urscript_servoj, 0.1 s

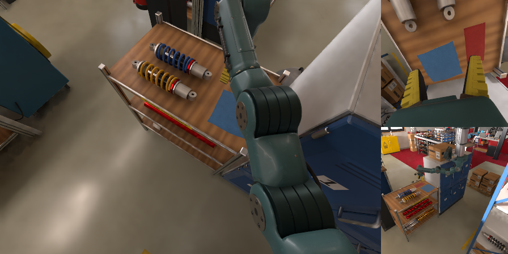R joints 52 59 28 7 0 -95 -50, 312 -498 1033, 0 0 -100, -4 -100 0, 92. Torso joints 372. Base. Camera 228 -48 1544, 18 -31 -93, -86 -51 0
servoj([0.9078, 1.0324, 0.4938, 0.1251, -0.0011, -1.6507, -0.8649])
rq_move(0)
set_torso([0.372])
set_base([0.000, 0.000, 0.0000])

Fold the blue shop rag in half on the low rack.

servoj([0.9078, 1.0329, 0.4961, 0.1264, -0.0011, -1.6546, -0.8649])
set_torso([0.365])
set_base([0.000, 0.000, 0.0001])
